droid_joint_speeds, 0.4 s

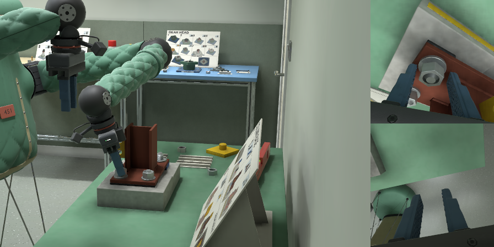R joints 125 71 -99 103 -73 111 26, 658 -520 335, 0 0 -100, 14 -99 0, 28. L joints 105 1 -98 97 -93 90 -58, 668 -258 98, 28 14 -95, -46 89 0, 44. Torso joints 550. Camera 1267 -1611 602, -28 93 -24, 96 29 2

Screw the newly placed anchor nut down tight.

[0.00, 0.00, 0.00, 0.00, 0.00, 0.00, 0.00, 0.75, 0.00, -0.07, 0.00, -0.13, 0.16, 0.16, 0.64, 0.60, 0.000]
